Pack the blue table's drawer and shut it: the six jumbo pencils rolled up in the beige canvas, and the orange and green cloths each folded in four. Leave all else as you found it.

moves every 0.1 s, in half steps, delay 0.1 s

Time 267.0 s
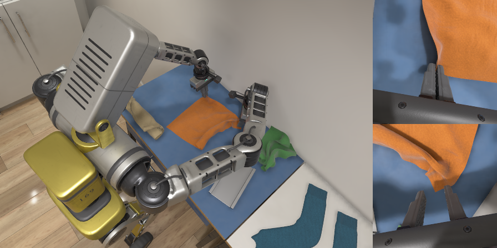C558 R587732402498600501521499598032e562664336 L549735438527596489424514436002e468661426

R511526512500476497500
R508530509499484499500
R507530505499492499500
R503526503
R500520500
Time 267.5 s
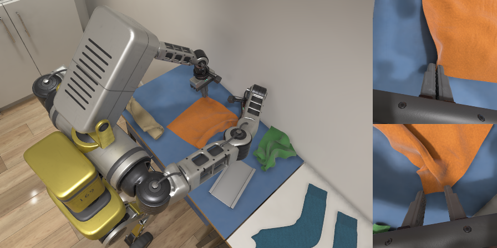C558 R590739404500600500504500600032e558669342 L549735438527596489424514436002e468661426

R500516500
R501510499
R500506500500500500497
R500506500
hold
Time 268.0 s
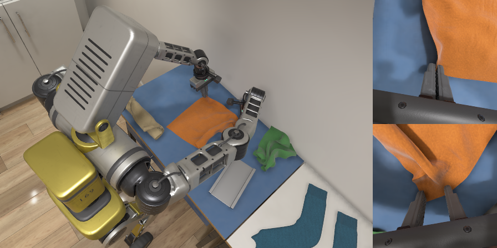C558 R590742404500600500504500600029e557670342 L549735438527596489424514436002e468661426

hold
hold
hold
R500506500500500500496
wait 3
R499506499500500500495
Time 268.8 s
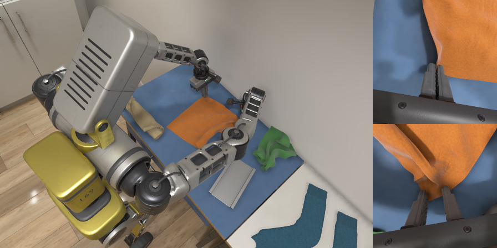C558 R590742404500600500504500600025e557670342 L549735438527596489424514436002e468661426

hold
hold
hold
R500506500500500500496
hold
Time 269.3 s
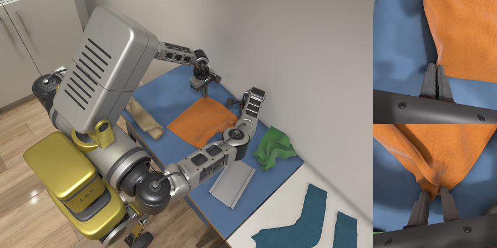C558 R590742404500600500504500600020e558670342 L549735438527596489424514436002e468661426

hold
hold
R499506499499500501495
hold
hold
hold
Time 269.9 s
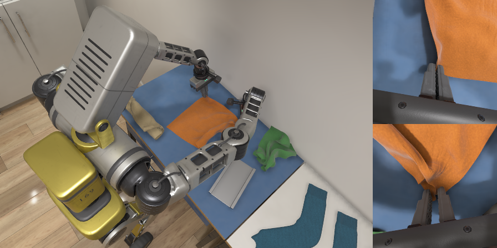C558 R590742404500600500504500600012e557670342 L549735438527596489424514436002e468661426

R499506499500500500497
hold
hold
hold
R501506499500500500497
hold
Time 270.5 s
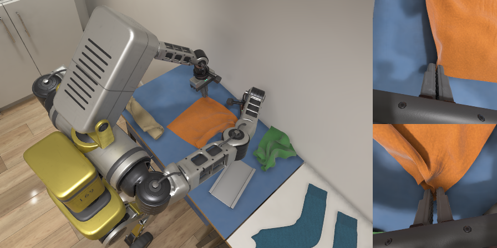C558 R590742404500600500504500600008e558670342 L549735438527596489424514436002e468661426

R500506497499500501505
hold
R500506500500500500495
hold
hold
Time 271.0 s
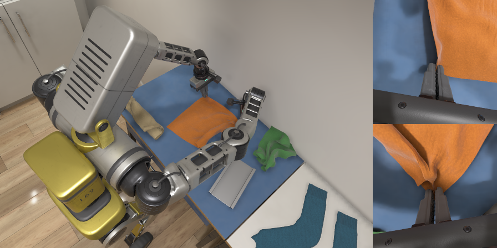C558 R590742404500600501504499600002e558670342 L549735438527596489424514436002e468661426

hold
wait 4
R496500496500498500500 L500498500
R493492493500494500500 L500492500
R488476490500488500500 L497482500499500501500
R482462486499484501500 L494472497497500503500
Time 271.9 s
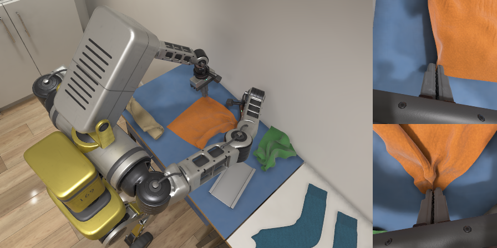C558 R588739403500600501499499600002e560668338 L549733438526596489424513436002e468659426

R477448483499478501500 L490462495497500503500
R474440483500474500500 L487456495497500503500e490462507
R474436486500474500500 L485450498497500503500
R472436490499474501500 L480448499498500504500
R469438496499474501500 L474446504498500504500
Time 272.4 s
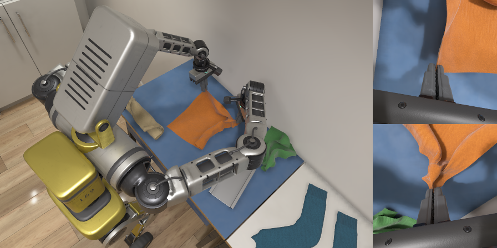C558 R581723399500600500476500597002e565657330 L545721437524596487424510436002e464650429

R467438503500474500500 L470442509497500506500
R466440507500476500500e496462501 L468442513498500504500
R464440511500478500500 L465442515500500506500
R464442514499480501500 L464442517
R462442515499480501500 L464442517498500504500
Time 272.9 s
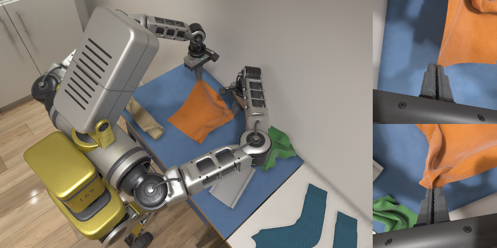C558 R572706401500600500455500589002e564648330 L536705441520597486424506435002e456639432

R462442515500482500500 L464444520498500504500
R462444515500486500500 L464444520498500504500
R461444517500488500500 L462446518498500504500
R462444518500488500500 L462446521e474468502
R461444519500490500500 L462446524500500503500
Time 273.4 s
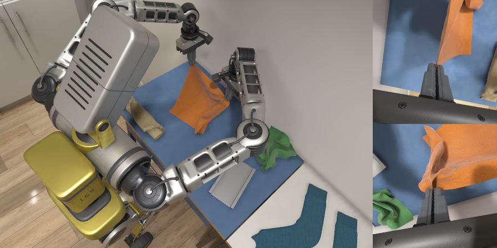C558 R561690406500600500443500582002e560641334 L526689446517597485424503435002e448631433

R458446522500492500500 L462446524500500503500
R459448524500492500500 L459448526500500503500
R461448525500492500500 L459448526500500503500
R458450525500494500500 L461450528
R459452526500494500500 L461452528500500503500
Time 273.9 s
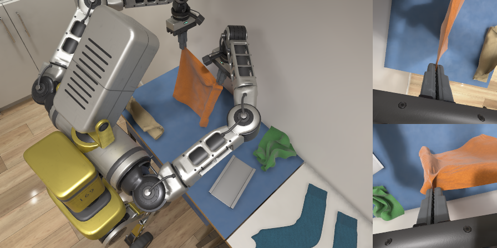C558 R550675412500600500437500578002e552634341 L515674453515598485424502435002e440626434

R465458524 L463458525
R471466518500498500500 L471466518
R480478513500498500500 L481476515
R488486508 L488484508499502501500
hold
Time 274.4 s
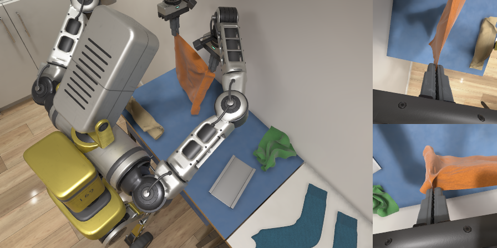C558 R543667417500600500436500576002e545631347 L508666458514598484424500435002e437624434

L500500500
hold
hold
hold
hold
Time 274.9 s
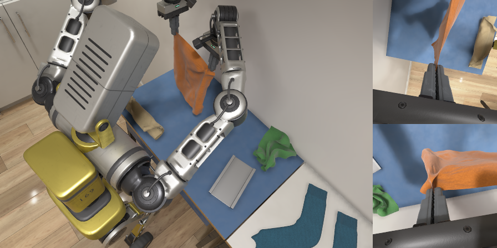C558 R543667417500600500436500576002e545631347 L508666458513598484423500436002e437624434

hold
hold
hold
hold
hold
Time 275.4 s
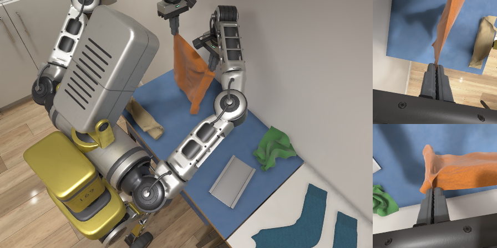C558 R543667417500600500436500576002e545631347 L508666458513598484423500436002e437624434

hold
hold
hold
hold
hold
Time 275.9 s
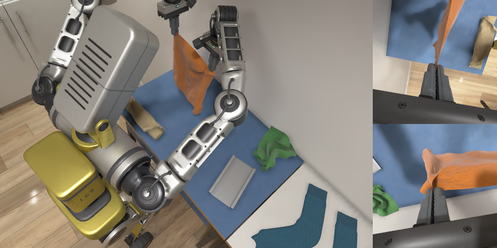C558 R543667417500600500436500576002e545631347 L508666458513598484423500436002e437624434

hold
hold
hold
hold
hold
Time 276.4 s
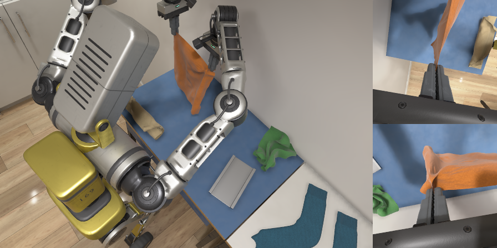C558 R543667417500600500436500576002e545631347 L508666458513598484423500436002e437624434

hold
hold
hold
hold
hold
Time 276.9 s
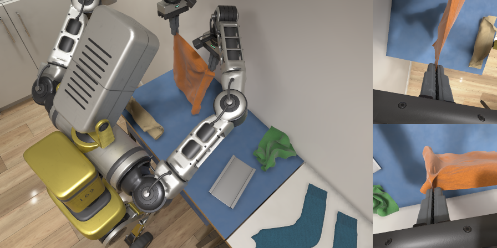C558 R543667417500600500436500576002e545631347 L508666458513598484423500436002e437624434

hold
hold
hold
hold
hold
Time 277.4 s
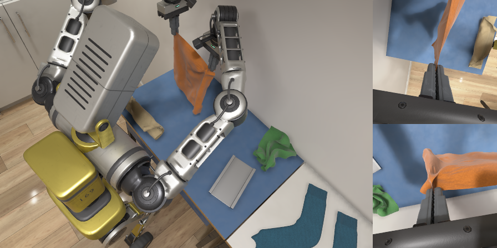C558 R543667417500600500436500576002e545631347 L508666458513598484423500436002e437624434

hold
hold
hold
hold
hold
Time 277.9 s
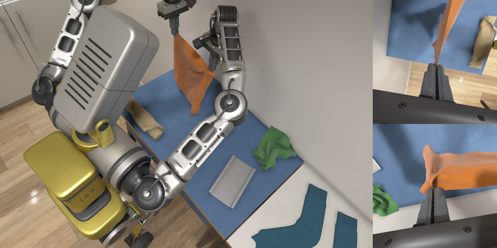C558 R543667417500600500436500576002e545631347 L508666458513598484423500436002e437624434

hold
R503502503 L503504503
R505506506 L507510507
R512516510 L512520510
R518524514 L516530515
R514534512 L514542512
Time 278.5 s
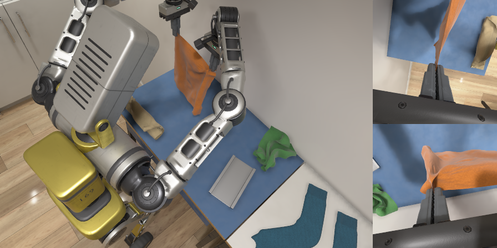C558 R545670419500600500436500576002e544633349 L510670461513598484423500436002e440627434

R505540506500498500500 L505548506
R492542494 L490546495
R478542485 L479542486e461496511
R471540480 L471540480
R468540477 L470538479
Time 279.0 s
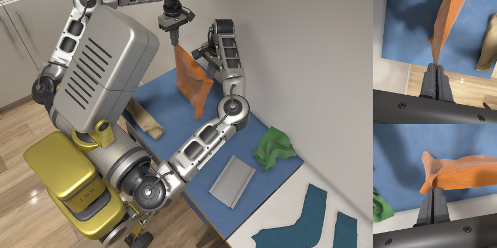C558 R542682417500600500435500576002e550637346 L507683459513598484423500436002e434628438

R470540476e518504481 L468538477
R471538477 L468536477
R468536477 L468534477e457516515
R468536477 L468536477
R468536477 L468536477
